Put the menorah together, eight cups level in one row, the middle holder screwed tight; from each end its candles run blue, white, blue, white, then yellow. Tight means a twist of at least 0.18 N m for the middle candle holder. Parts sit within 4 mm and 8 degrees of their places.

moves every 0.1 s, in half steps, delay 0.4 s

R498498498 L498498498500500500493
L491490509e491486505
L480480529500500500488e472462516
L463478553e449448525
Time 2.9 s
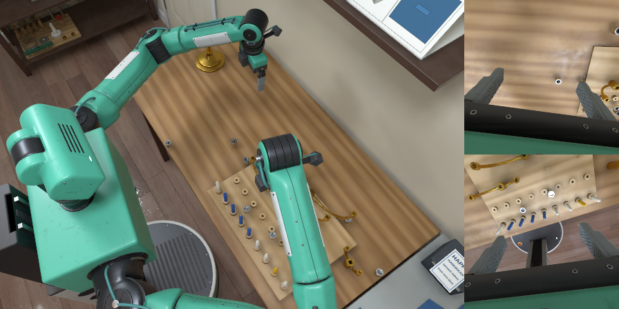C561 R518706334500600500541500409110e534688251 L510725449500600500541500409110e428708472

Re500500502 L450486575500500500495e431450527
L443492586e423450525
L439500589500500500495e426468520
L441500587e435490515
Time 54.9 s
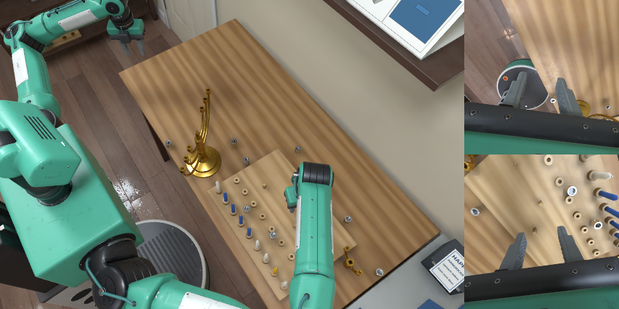C561 R546743333499600500402499481047e523671245 L407719475500600500600500498044e320697471

R580544435500492500495
R576546437500492500500
R573548440500492498500e504520501
R560544450500492498500e505514505
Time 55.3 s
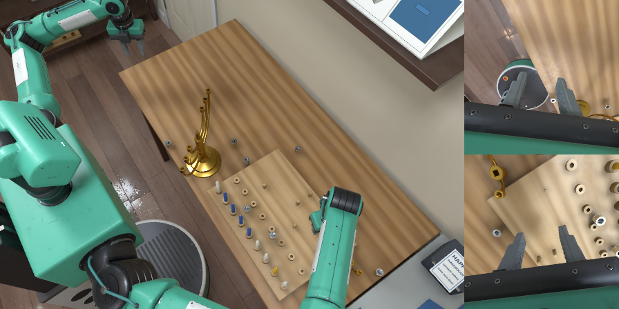C561 R564753320500600500403500475050e522680238 L407719475500600500600500498044e320697471

R543538462500492498500
R525526476
R509512491
hold
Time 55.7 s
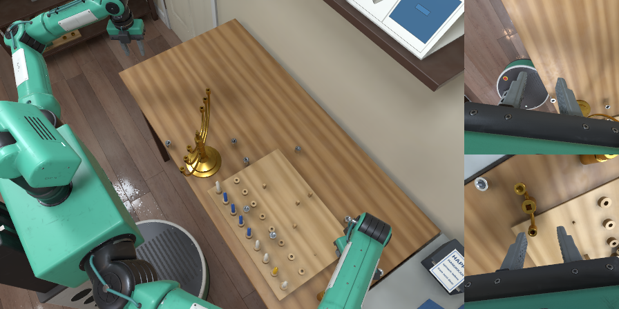C561 R580764307499600500405499469045e523685237 L407719475500600500600500498044e320697471

hold
hold
hold
hold
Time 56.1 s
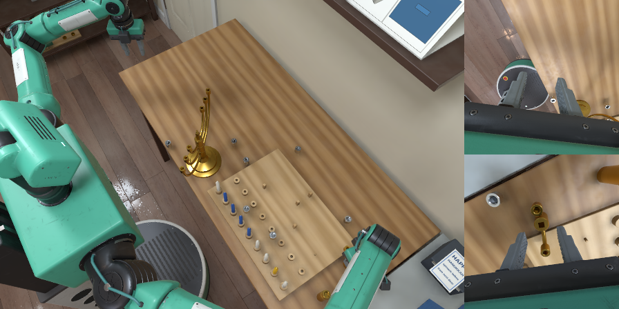C561 R584768304500600500406500467045e523686237 L407719475500600500600500498044e320697471

R498498502
hold
hold
hold
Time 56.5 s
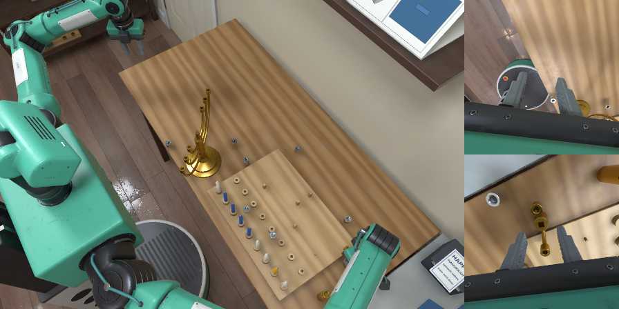C561 R583767304500600500406500467045e523686237 L407719475500600500600500498044e320697471

R498524498
R497548496
R499560496e507538507
R500558498e507536509
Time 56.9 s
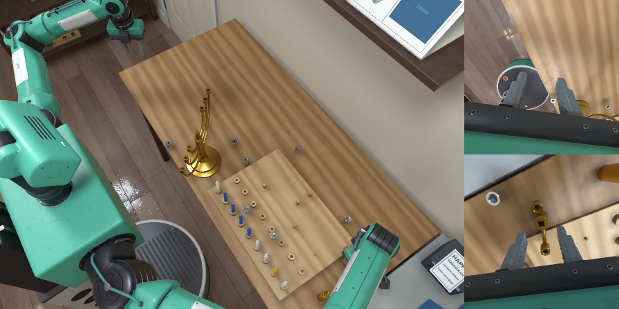C561 R583767304500600500406500467045e523686238 L407719475500600500600500498044e320697471

R498544498
R496526501
R496512501
hold
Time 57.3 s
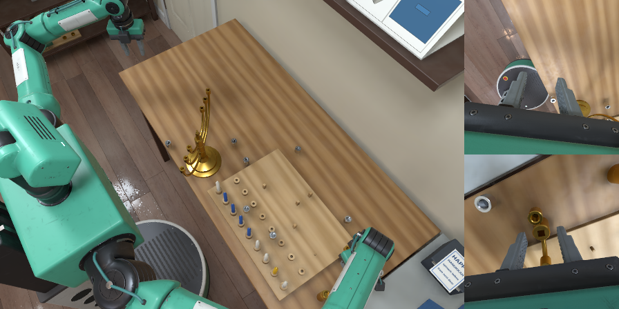C561 R584781304500600500406500467045e525692239 L407719475500600500600500498044e320697471

hold
R500498498500500500473
hold
hold
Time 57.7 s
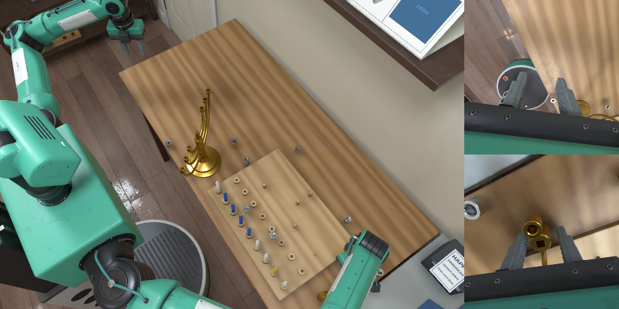C561 R583784304500600500406500467045e525694240 L407719475500600500600500498044e320697471

hold
hold
hold
R498478500
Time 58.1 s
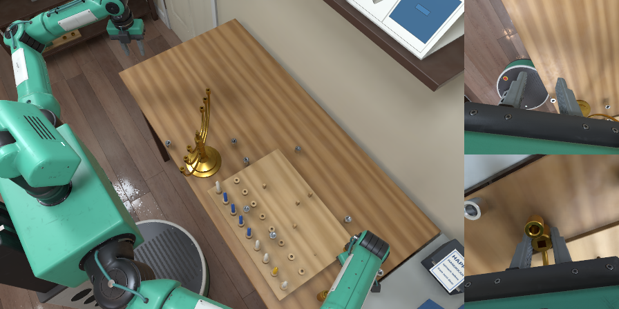C561 R583784304500600500406500467027e525694240 L407719475500600500600500498044e320697471

R493458505500502500500
R469446522500506500500
R443442542500508500500
R427442554500510500500
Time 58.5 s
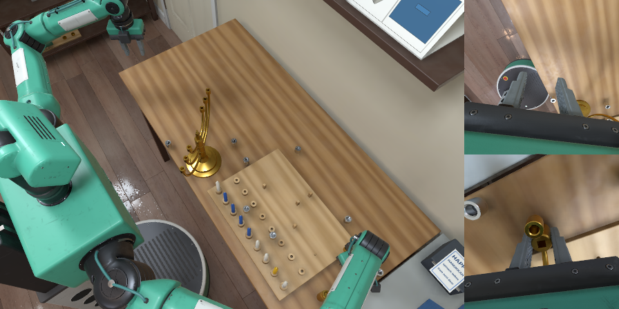C561 R583782304500600500406500467027e525693240 L407719475500600500600500498044e320697471

R419446561500512500500e499472506
R418452563500510500500e505474520
R418458565500510502500e508476527
R416460566500510502500e508476527
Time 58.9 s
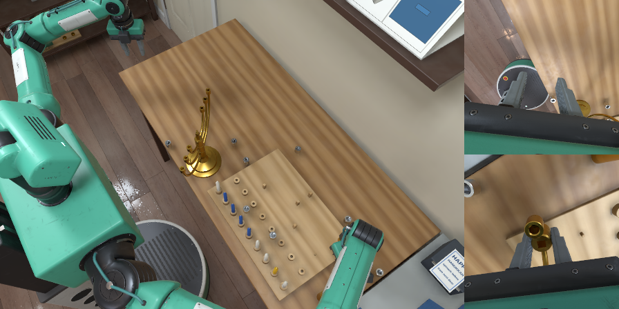C561 R573771312500600500404500472027e524689237 L407719475500600500600500498044e320697471

R414460564500510500500e508474533
R416458564500510500500e509474539
R418458563500510502500e510474545
R420460563502510502500e509470549
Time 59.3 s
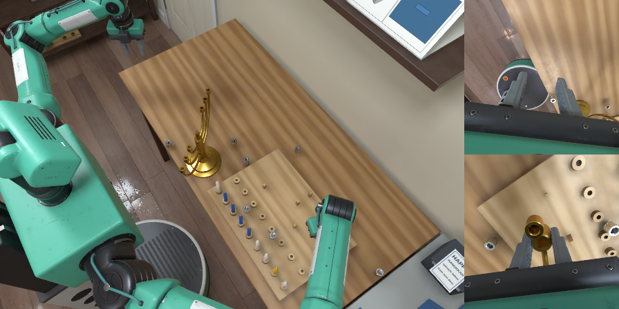C561 R553761329500600500402500481027e525683242 L407719475500600500600500498044e320697471

R420460563502512500500
R420460563500512500500
R418460565500510500500
R418460565500510500500
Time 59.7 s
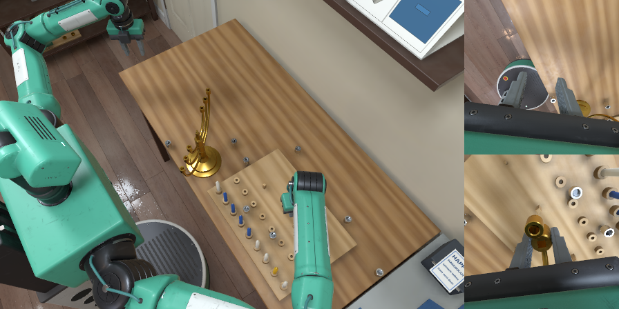C561 R535752343500600500401500489027e526677251 L407719475500600500600500498044e320697471

R418460563500510502500e498462577
R416460564500510502500
R416460566500510500500
R416460566502510500500
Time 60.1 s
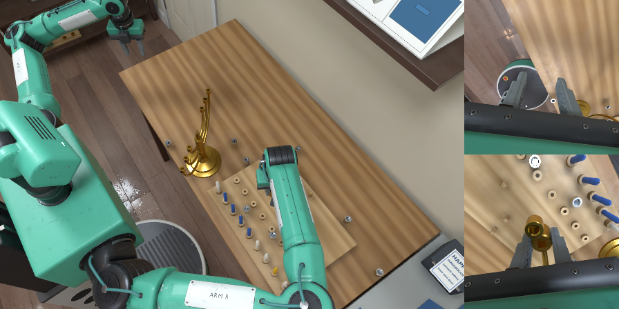C561 R517744358500600500400500498027e528671265 L407719475500600500600500498044e320697471

R416460564502510500500
R417462562500510500500e475464584
R419462561500510502500e469464585
R415462562502510502500
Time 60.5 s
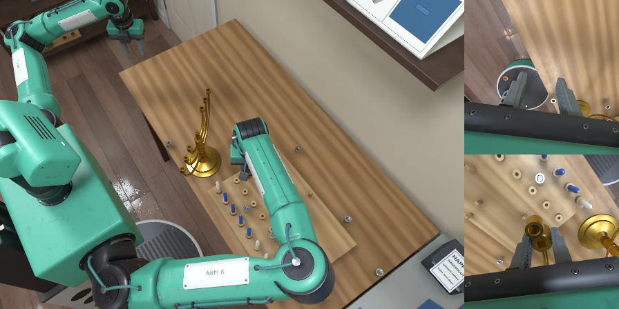C561 R501737371500600500400500505027e525662283 L407719475500600500600500498044e320697471

R413464562502510500500
R415468562500512500500
R419474559500512500500
R436488547502510500500
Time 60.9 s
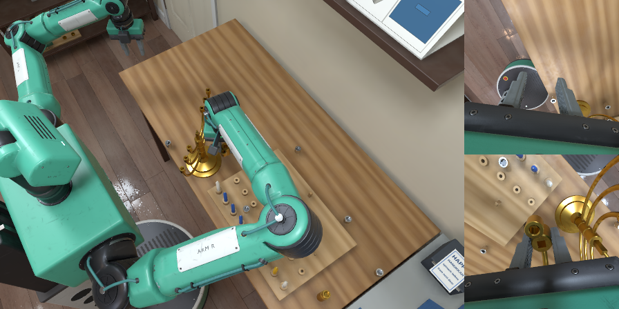C561 R482729385500600500401500512027e519655301 L407719475500600500600500498044e320697471

R456500532502506500500
R478502515
hold
hold
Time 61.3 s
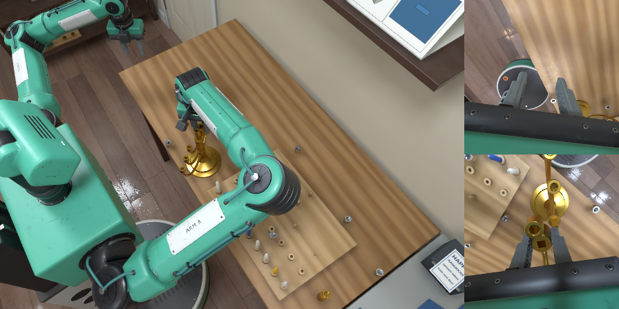C561 R465724398500600500402500521027e510650318 L407719475500600500600500498044e320697471

hold
R499496496500502500500
hold
R502502498e498500502
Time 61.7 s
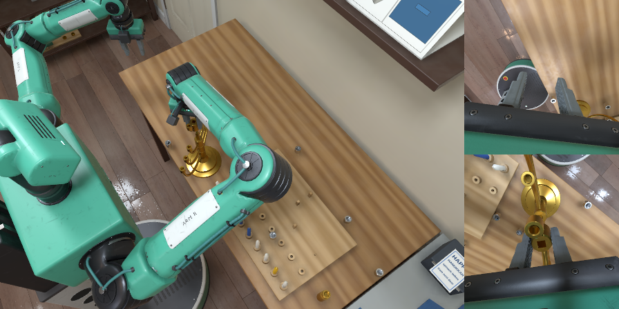C561 R463725401500600500402500522027e508650322 L407719475500600500600500498044e320697471

R503514496e501504504
R501520496e505510505
R499520496e505512507
R499518496e503512508
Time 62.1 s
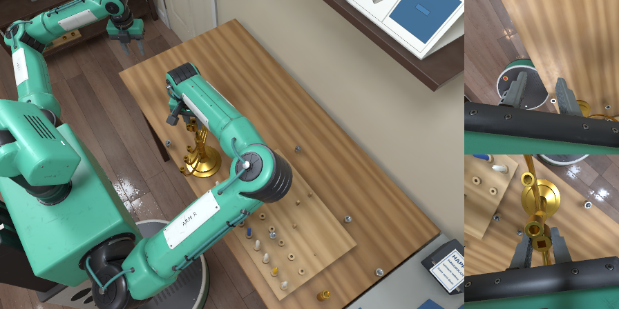C561 R463725401500600500403500523027e508650322 L407719475500600500600500498044e320697471

R499520496e503512506
R499516496e503510506
Re501504504
hold
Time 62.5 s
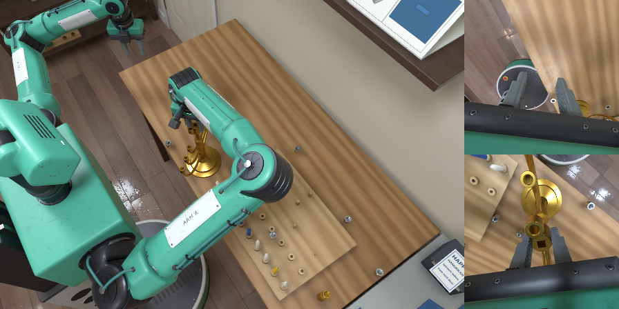C561 R463730401500600500403500523027e509652322 L407719475500600500600500498044e320697471

hold
hold
hold
hold
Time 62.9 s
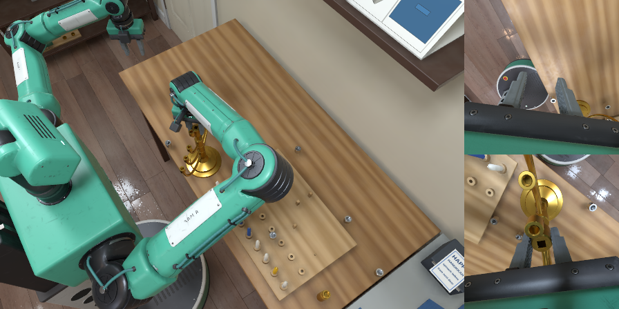C561 R463733400500600500403500523027e509653323 L407719475500600500600500498044e320697471

R501496496
hold
hold
R499516496
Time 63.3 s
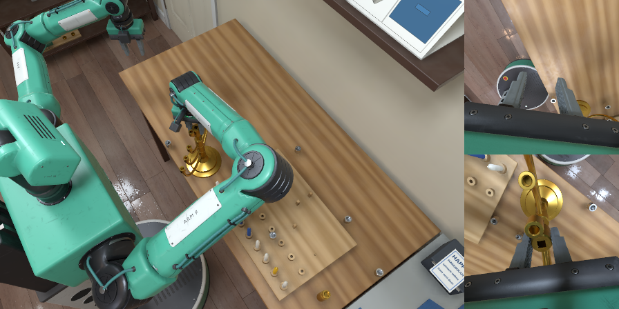C561 R463733400500600500403500523027e509653323 L407719475500600500600500498044e320697471

R499536496
R499534496
R499522496
R499510496
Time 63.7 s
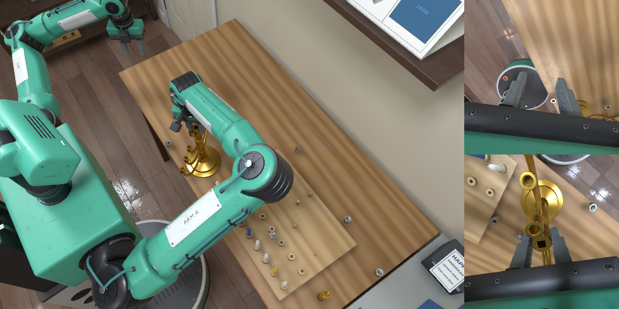C561 R463734400500600500403500523027e509654323 L407719475500600500600500498044e320697471

hold
hold
R499498496500502500515
hold
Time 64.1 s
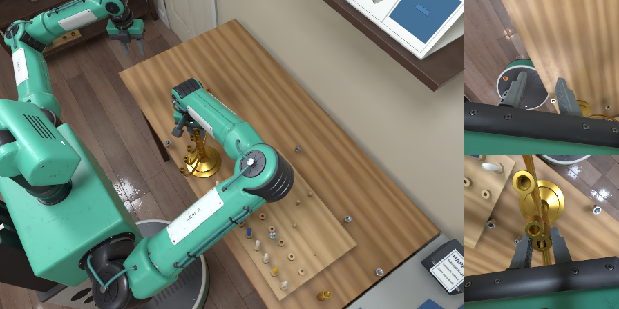C561 R463740400500600500403500523027e510656325 L407719475500600500600500498044e320697471

hold
hold
R500494498
R500468498
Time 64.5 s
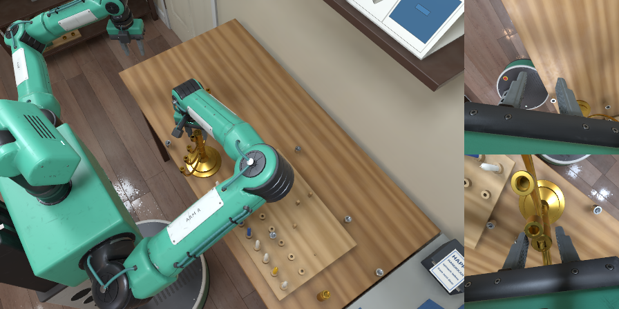C561 R463740400500600500403500524042e510656325 L407719475500600500600500498044e320697471

R499440496500498500500
R508416485500494500500
R520408469500492500500
R541418444500484500500e518474427
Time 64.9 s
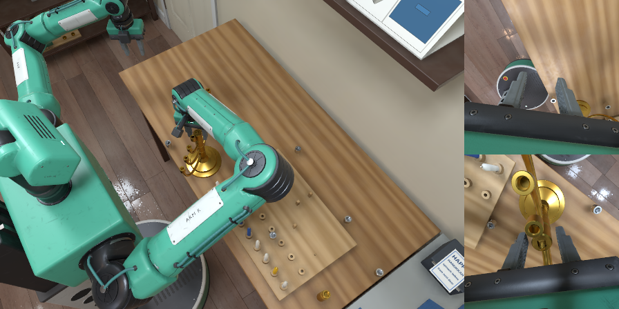C561 R463737400500600500403500523042e510655324 L407719475500600500600500498044e320697471

R557438426500476500500e530486411
R564458417500472502500e536504404
R565476415500470500500
R567488412498470500500
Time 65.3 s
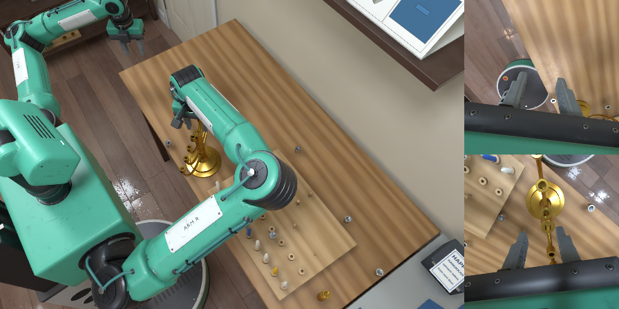C561 R468719394500600500401500516042e511649313 L407719475500600500600500498044e320697471

R567496412498470500504
R569504410500468500500e525534400
R568508408500468500497
R569510410498468498500
